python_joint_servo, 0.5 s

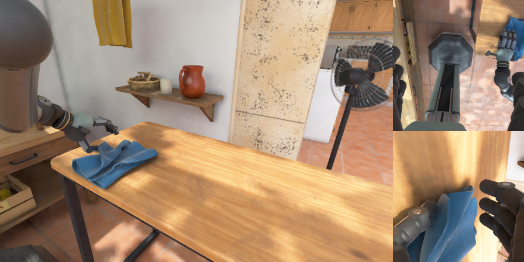R joints 36 69 -107 126 52 -52 57, 436 -310 827, 76 -8 -65, 64 -5 76, 50, tips 0 -35 145, 23 33 147, 0 33 147, -23 33 146. L joints 151 -8 -122 75 -69 68 -102, 482 -64 1307, 0 0 -100, 0 -100 0, 126, tips 0 76 145, 23 -74 147, 0 -74 147, -23 -74 147. Torso joints 776. Camera 18 -933 1154, 79 47 -39, 52 -86 2
right.servo_j([0.623, 1.206, -1.861, 2.200, 0.911, -0.916, 0.990])
right.gripper.move(0.050)
right.move_thumb(0.000, -0.035, 0.145)
right.move_index(0.023, 0.033, 0.147)
right.move_middle(0.000, 0.033, 0.147)
right.move_ring(-0.023, 0.033, 0.146)
left.servo_j([2.628, -0.145, -2.132, 1.312, -1.202, 1.186, -1.774])
left.gripper.move(0.126)
left.move_thumb(0.000, 0.076, 0.145)
left.move_index(0.023, -0.074, 0.147)
left.move_middle(0.000, -0.074, 0.147)
left.move_ring(-0.023, -0.074, 0.147)
torso.move(0.776)

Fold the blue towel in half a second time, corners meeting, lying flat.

right.servo_j([0.707, 1.270, -1.762, 2.233, 0.411, -1.025, 1.380])
right.gripper.move(0.041)
right.move_thumb(0.000, -0.029, 0.145)
right.move_index(0.023, 0.026, 0.147)
right.move_middle(0.000, 0.026, 0.146)
right.move_ring(-0.023, 0.028, 0.146)
